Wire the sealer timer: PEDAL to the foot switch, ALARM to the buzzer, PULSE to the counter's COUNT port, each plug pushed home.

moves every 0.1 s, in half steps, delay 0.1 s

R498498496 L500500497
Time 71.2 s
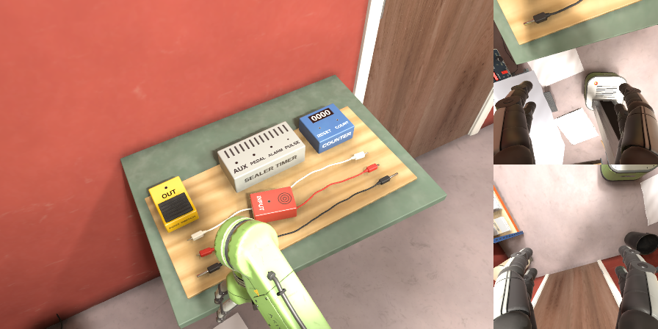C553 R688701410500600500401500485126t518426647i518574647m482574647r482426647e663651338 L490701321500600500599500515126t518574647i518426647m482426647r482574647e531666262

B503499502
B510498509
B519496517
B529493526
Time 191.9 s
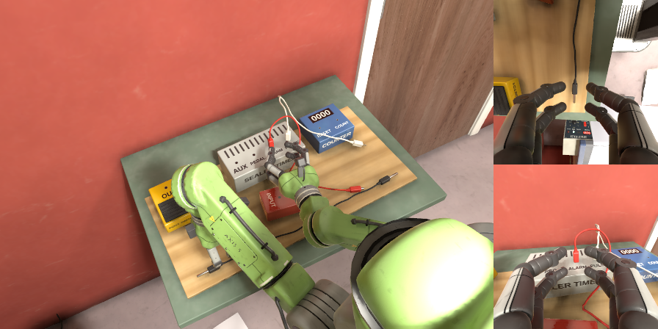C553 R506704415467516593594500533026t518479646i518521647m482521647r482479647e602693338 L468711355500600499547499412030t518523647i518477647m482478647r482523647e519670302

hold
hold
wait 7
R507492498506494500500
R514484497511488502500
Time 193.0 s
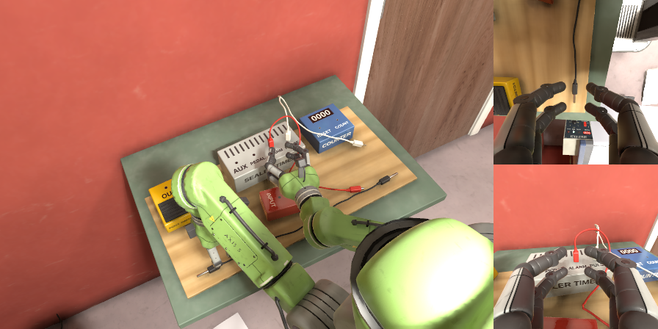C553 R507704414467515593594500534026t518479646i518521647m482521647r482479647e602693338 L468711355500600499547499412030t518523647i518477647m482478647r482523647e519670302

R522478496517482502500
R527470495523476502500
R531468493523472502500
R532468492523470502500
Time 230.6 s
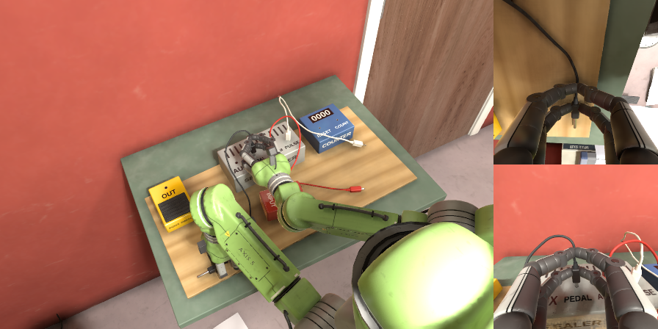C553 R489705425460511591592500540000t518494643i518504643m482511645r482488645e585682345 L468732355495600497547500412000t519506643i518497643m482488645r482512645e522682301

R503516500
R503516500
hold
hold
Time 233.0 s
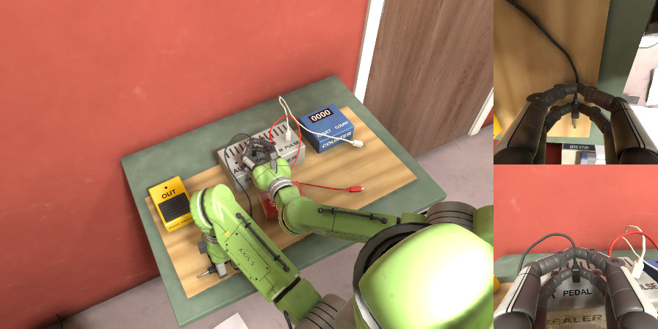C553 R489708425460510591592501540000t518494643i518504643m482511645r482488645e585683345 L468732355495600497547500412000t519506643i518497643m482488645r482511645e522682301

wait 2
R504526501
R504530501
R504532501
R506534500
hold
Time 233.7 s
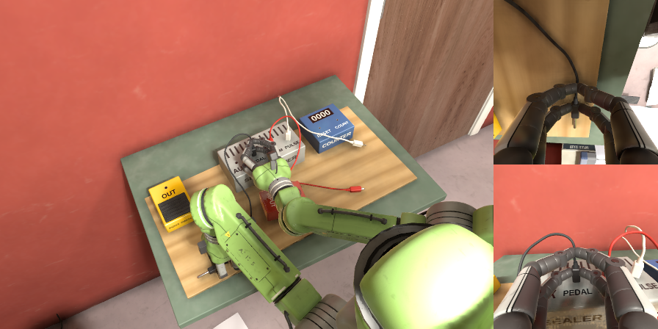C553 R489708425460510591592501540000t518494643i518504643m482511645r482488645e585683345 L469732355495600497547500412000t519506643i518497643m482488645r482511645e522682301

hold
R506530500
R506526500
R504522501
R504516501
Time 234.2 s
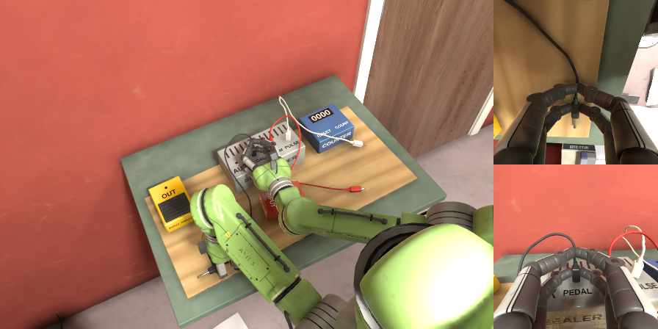C553 R489708425460510591592501540000t518494643i518504643m482511645r482488645e585683345 L469732355495600497547500412000t519506643i518497643m482488645r482512645e522682301

R506514500
R504510498
hold
hold
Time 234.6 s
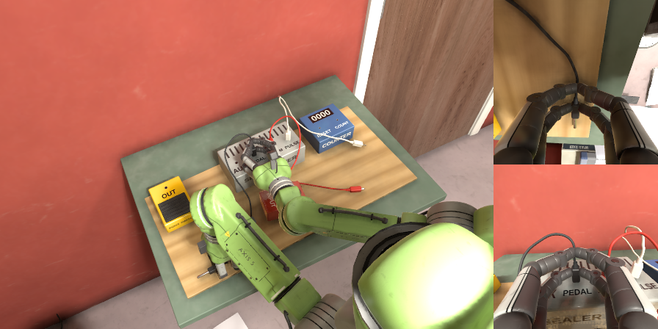C553 R489708425460511591592501540000t518494643i518504643m482511645r482488645e585683345 L468732355495600497547500412000t519506643i518497643m482489645r482512645e522682301

R504508498
R504506498
R506504500
hold
R504502498t500521488
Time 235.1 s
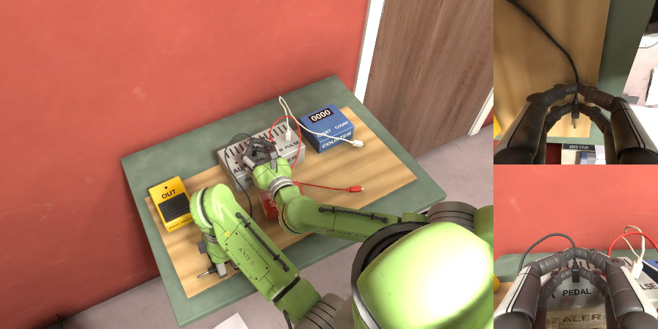C553 R489708425460511591592501540000t518494643i518504643m482511645r482488645e586683345 L468732355495600497547500412000t519506643i518497643m482489645r482512645e522682301

hold
hold
R504502498i500470479
R504500498
R504498498
Rt500521487
R504496498m500463476
hold
Rr500539475
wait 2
R503496500
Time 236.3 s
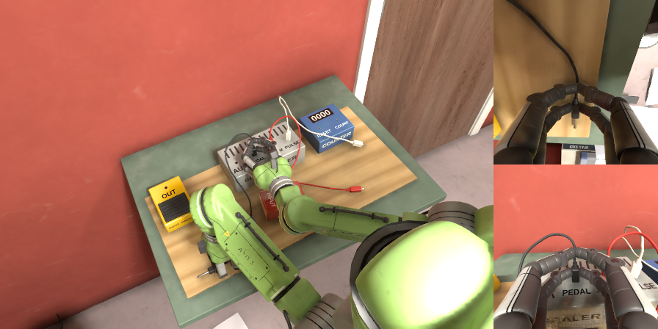C553 R489708425460512591592500540000t518494644i518504643m482511645r482488646e586683344 L468732355495600497547500412000t519506644i518497643m482489645r482512645e522681300

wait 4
R503494500
R501494499
hold
R501492499
hold
hold
R501496499
R501498499i500470479
Rt500513492i500479487m500472484r500529484
Rt500497500i500500498m500493496r500509496
Rt500486503i500515503m500508501r500493501
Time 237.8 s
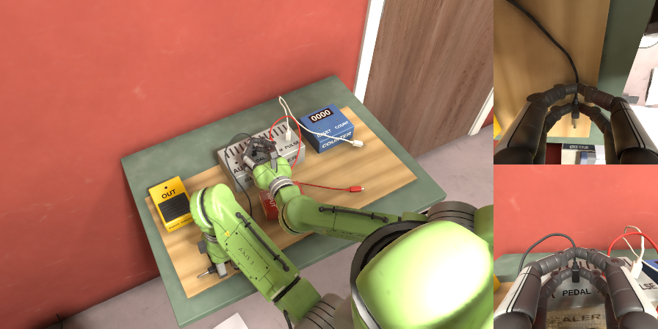C553 R489708425460512591592500540000t518494644i518504644m482511645r482488646e586683345 L468732355495600497547500412000t519506644i518497643m482489645r482512645e522682300

Rt500484503i500518503m500510501r500491500
R501500499t500485503m500510501r500491500
Rt500495501i500507502m500506501r500495501
Ri500502500m500501500
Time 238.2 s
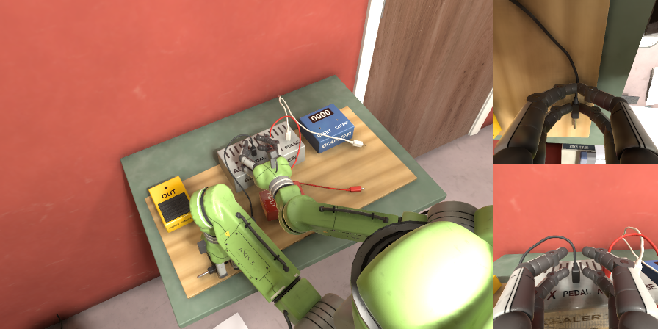C553 R489707425460512591592500540025t518479646i518519646m482520646r482480646e586683344 L468732355495600497547500412000t519506644i518497643m482489645r482512645e522682300

Rt500502500r500501500
Rr500501500
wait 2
R505496491
R509494481
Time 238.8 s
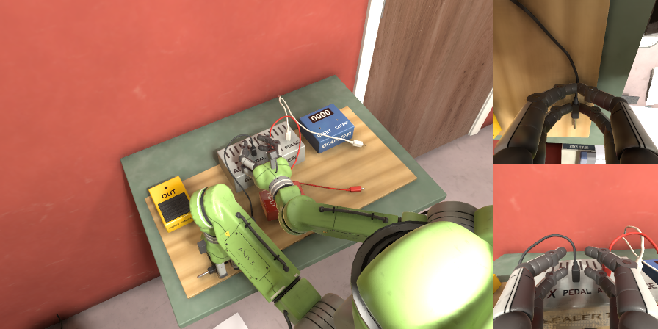C553 R489708425460512591592500540027t518479647i518521646m482521646r482479647e586683345 L468732355495600497547500412000t519506644i518497643m482489645r482512645e522682300

R514490470
R518490462
R521490459
R519492458
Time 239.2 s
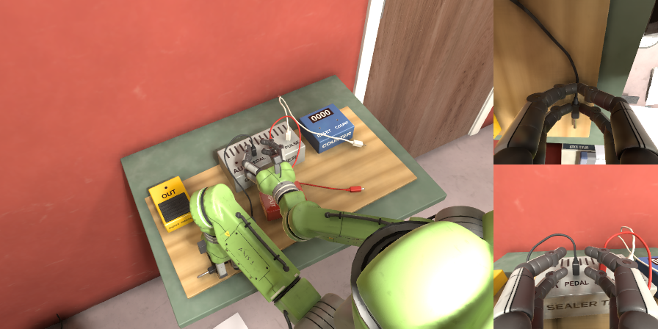C553 R492706418460512591592500540027t518479647i518521646m482521646r482479647e591684341 L468732355495600497547500412000t519506644i518497643m482489645r482512645e522682300

R518494460
R517494461
R516496471
R509496481
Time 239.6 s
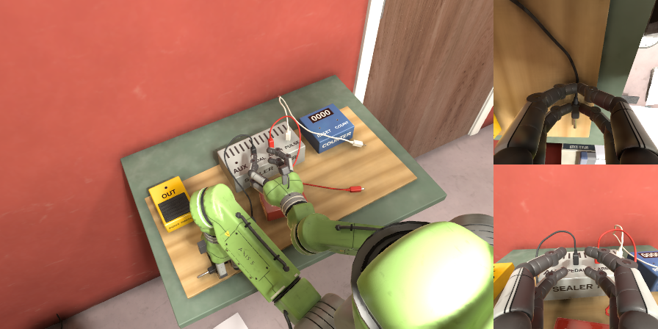C553 R496704409460512591591500540027t518479647i518521646m482521646r482479647e596685338 L468732355495600497547500412000t519506644i518497643m482489645r482512645e522682301

R505498491
hold
hold
hold
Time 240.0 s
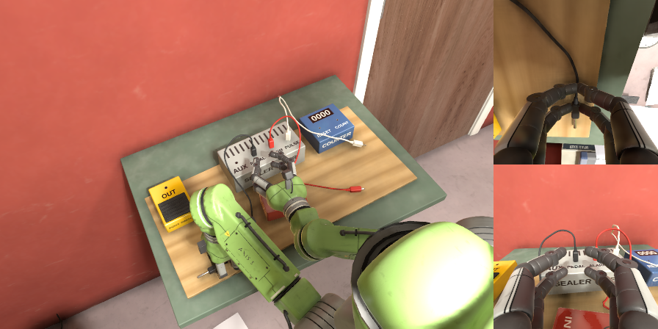C553 R497704408460512591592500540027t518479647i518521646m482521646r482479647e597685337 L468732355495600497547500412000t519506644i518497643m482489645r482512645e522682301

Re497490500
hold
hold
hold
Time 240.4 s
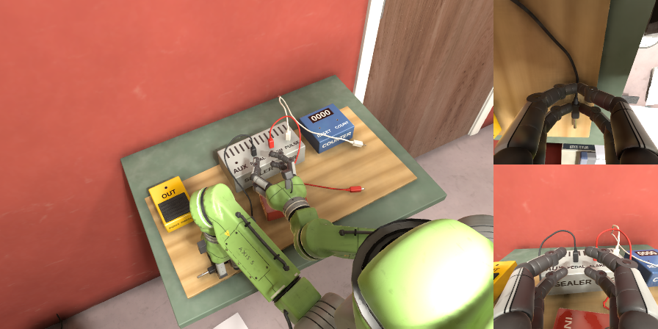C553 R497704408460512591592500540027t518479647i518521646m482521646r482479647e597684337 L468732355495600497547500412000t519506644i518497643m482489645r482512645e522681301

hold
Re496458502 L501500501
R504490504504494501500 L503484500
R510480507510488504500 L501464501
R517468511514482505500 L499446501506496500500
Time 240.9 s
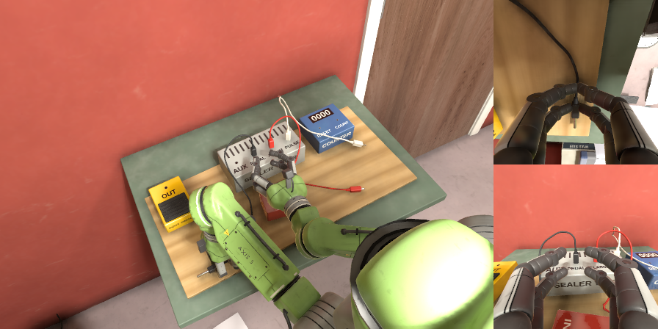C553 R497703408458510590590500543027t518479647i518521646m482521646r482479647e598684337 L468730355495600497547499412000t519506644i518497643m482489645r482512645e522680301

R525460515519476506500 L496440502513492498500
R530456514520474505500 L493452502518488498500
R533454517521472503500 L490470505524484498500e498504490
R535454521520472502500 L486480506525482496500
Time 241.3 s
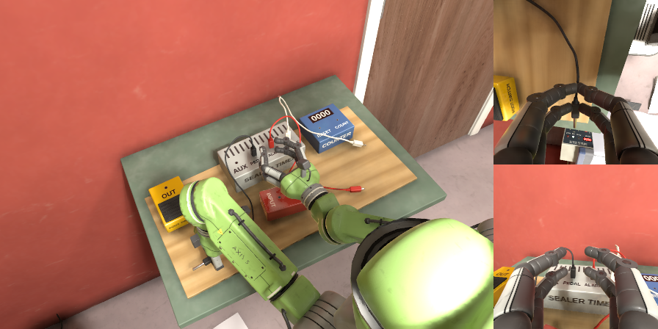C553 R501694411443497582582496557027t518479647i518521646m482521646r482479647e609686337 L467720356496600507553508416000t519506644i518497643m482489645r482512645e522677300

R539456525518472498500 L485480508527482497500
R547454529518474492500 L485476508527482497500
R555462534518474487500 L486476506527484497500
R563470541513478480500e526492483 L485474508525484499500
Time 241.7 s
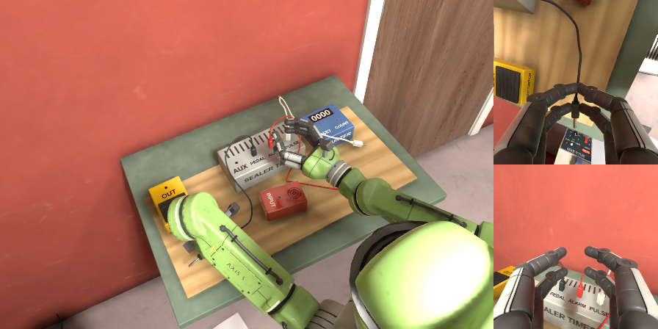C553 R509685417427490568568485571027t518479647i518521646m482521646r482479647e620687334 L463715359497596526564522427000t519506644i518497643m482489645r482512645e522678297

R567484545507482474500 L485476511525484499500
R574502555501486466500e505520491 L484478512527484497500
R572510552499490466500 L484480515527484497500
R560508536499490469500 L485476516527484497500
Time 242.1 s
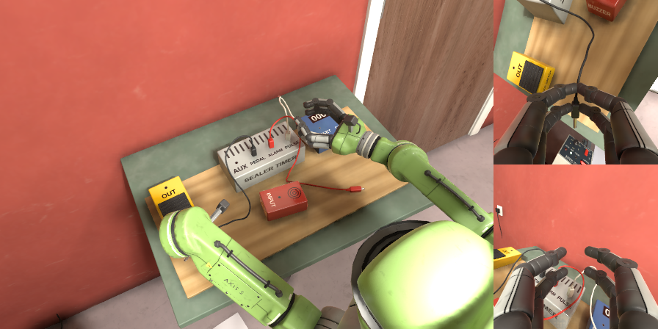C553 R523683426418502557554469578027t518479647i518521646m482521646r482479647e623689331 L460710362494590544573534440000t519506644i518497643m482489645r482512645e523679294

R559512530494494468500 L484476515527484497500
R558516526492496468500 L482476516530484497500
R556518525490498466500 L482476516530486497500
R552522520489498468500 L481476521528486496500
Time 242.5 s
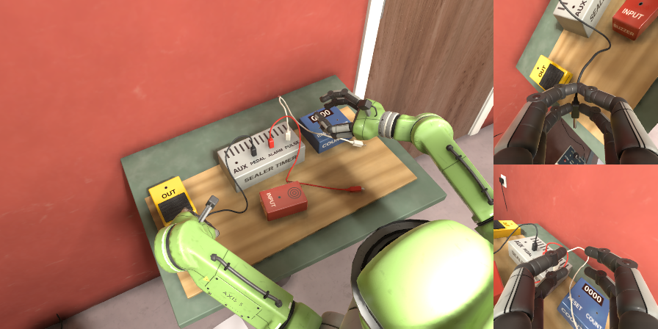C553 R537687434419527553541461582027t518479647i518521646m482521646r482479647e622686333 L455704367490578562580543459000t519506644i518497643m482489645r482512645e525681292

R549524518487500469500 L480476525528486496500
R546526515486500468500 L480476528529486495500
R544526514486498468500 L479476529529488495500
R542528514485498470500 L479476532529488495500
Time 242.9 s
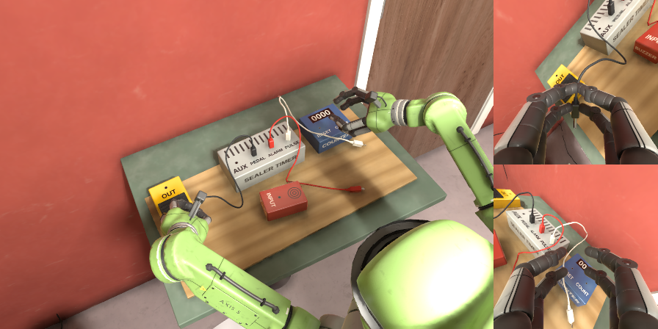C553 R547694437428549548531461587027t518479647i518521646m482521646r482479647e620682338 L450699374486564576586546477000t519506644i518497643m482489645r482512645e524682292

R539530514485500470500 L479480532528488493500
R536530511483500471500 L477480531529488492500
R533530509482498470500 L476484529528488490500
R530530506482498470500 L476484529528488490500
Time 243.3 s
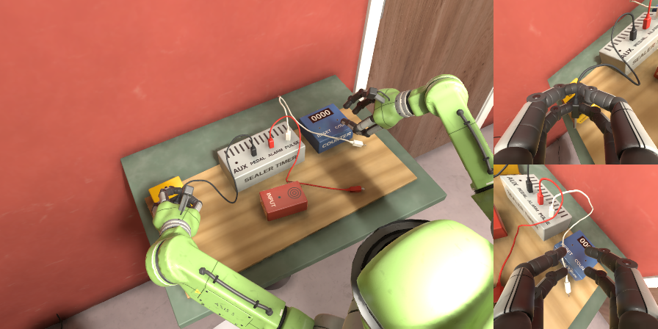C553 R554700440438567541523465591027t518479647i518521646m482521646r482479647e618680343 L445695380483550585589544492000t519506644i518497643m482489645r482512645e522683293

R526528507483498471500 L477486534526488489500
R523530508483498471500 L477490534526488486500
R520532508483498471500 L477492534526488486500
R519532506482498472500 L480500533525488485500
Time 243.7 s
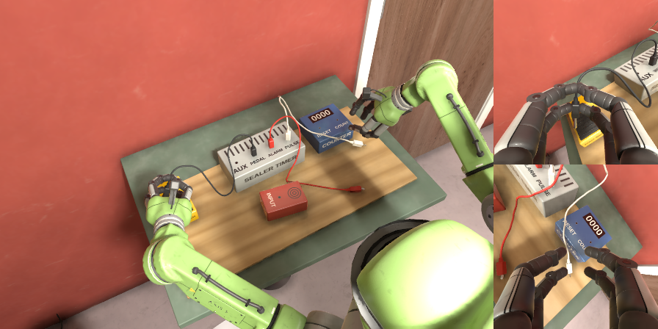C553 R560708441454583531515473595027t518479647i518521646m482521646r482479647e615676351 L440692388479535592593535508000t519506643i518497643m482489645r482512645e520685295

R519530506482496472500 L482504532523488483500
R517532505482496470500 L482504532525486482500
R519534503485496470500 L483506533523486481500
R519532503485496470500 L484510532520486481500
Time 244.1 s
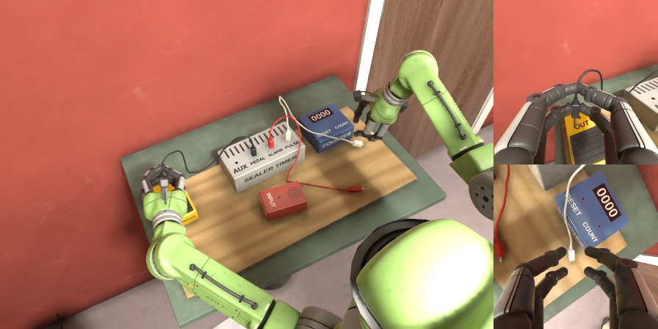C553 R564715442473595518508484598027t518479647i518521646m482521646r482479647e611672360 L435693395474521594596520521000t519506643i518497643m482489645r482512645e517686297

R519530503485496472500 L484514532519486482500
R514522502489496479500 L483526533518488484500
R508516500494498486500 L486536533515490484500
L490534523509492490500
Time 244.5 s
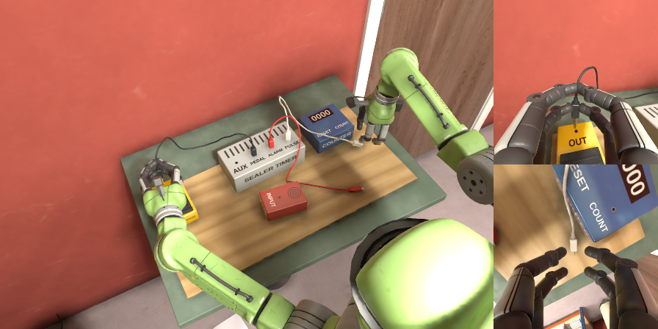C553 R568722443489599508503492600027t518479647i518521646m482521646r482479647e607668368 L430697403468512594595504532000t519506643i518497643m482489645r482512645e515687300

L495526512
R503498497500500500500 L499514504
hold
hold
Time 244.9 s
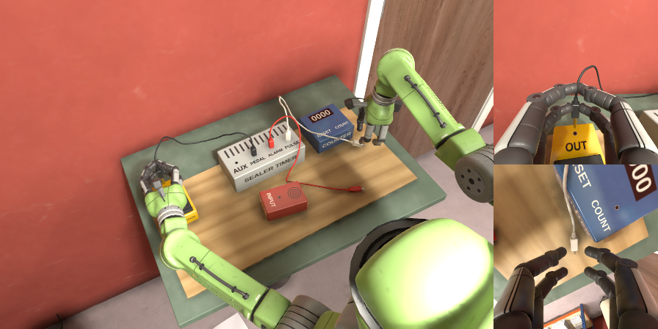C553 R568722443491599507503493600027t518479647i518521646m482521646r482479647e606668368 L429702406466511593594500534000t519506643i518497643m482489645r482512645e513689302

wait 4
R501498499
L503500497
L503504497
L501510499
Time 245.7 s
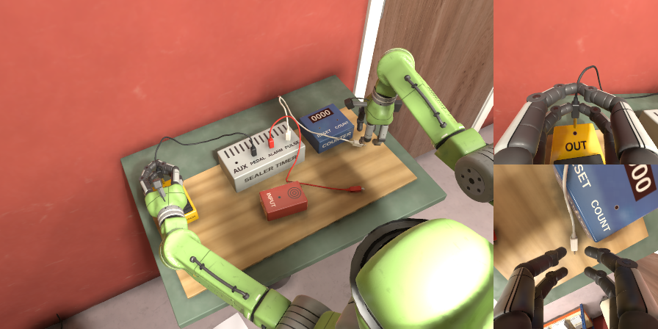C553 R568722443491599507503493600027t518479647i518521646m482521646r482479647e606668368 L429702406466511593594500534000t519506643i518497643m482489645r482512645e513689302

L500514497503500500500
L501514496
L503508497501500501500
L503504497
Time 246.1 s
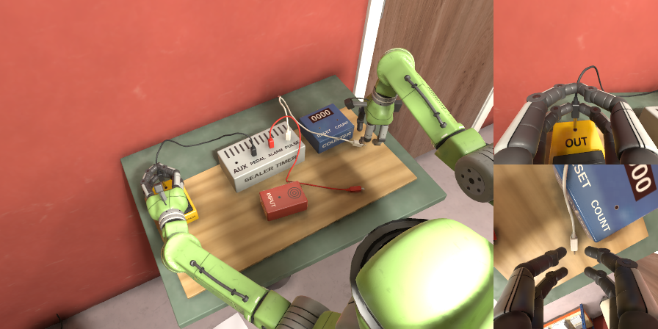C553 R568722443491599507503493600027t518479647i518521646m482521646r482479647e606668369 L429705406466510594594499534000t519506643i518497643m482489645r482512645e513689302

hold
hold
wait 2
L501498501
L502498504
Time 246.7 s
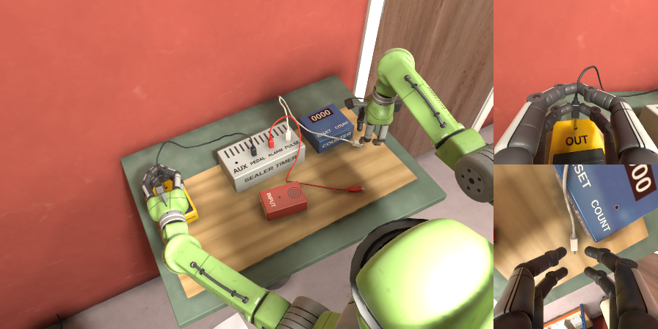C553 R568722443491599507503493600027t518479647i518521646m482521646r482479647e606668368 L429706405466510594594500534000t519506643i518497643m482489645r482512645e513690302

L502500504
L501504501
L501506499
L501506499
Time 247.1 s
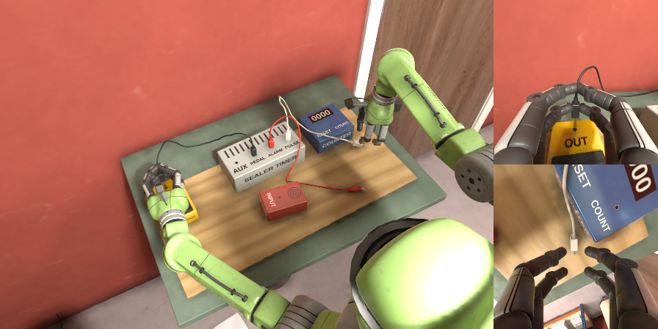C553 R568722443491599507503493600027t518479647i518521646m482521646r482479647e606668369 L429706406466510594594500534000t519506643i518497643m482489645r482512645e512690303

L500506497
L500504497
L501502499
hold
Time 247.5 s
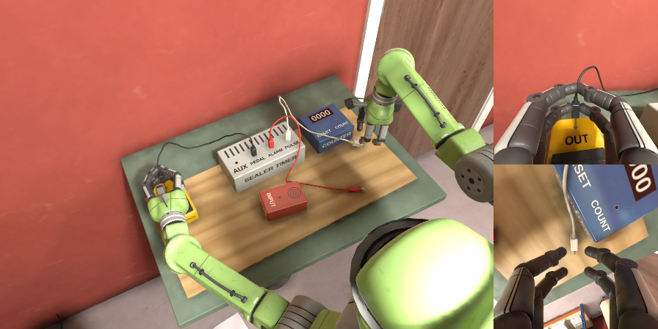C553 R568722443491599507503493600027t518479647i518521646m482521646r482479647e606668368 L429708406466509594594500534000t519506643i518497643m482489645r482512645e512690303

hold
hold
L501504499
L501510499
L501510499
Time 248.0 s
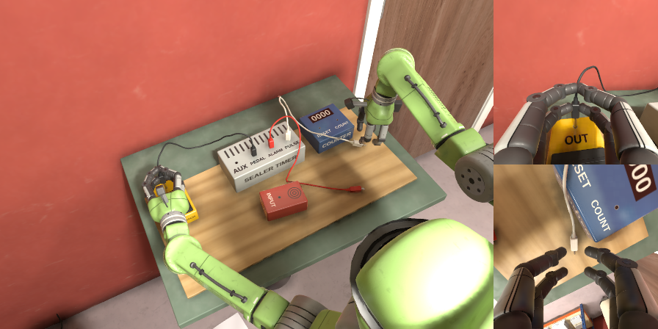C553 R568722443491599507503493600027t518479647i518521646m482521646r482479647e606668369 L429709406466510594594500534000t519506643i518497643m482489645r482512645e512690303

L501510499
L501514499
L501516499
L501516499
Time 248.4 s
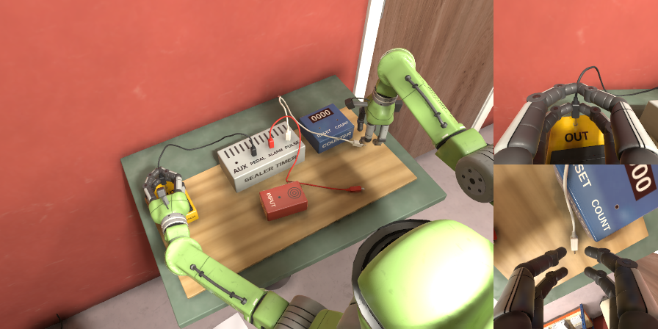C553 R568722443491599507503493600027t518479647i518521646m482521646r482479647e606668369 L429710406466509594594500534000t519506643i518497643m482489645r482512645e512691303

hold
hold
hold
L501508501
L500510503
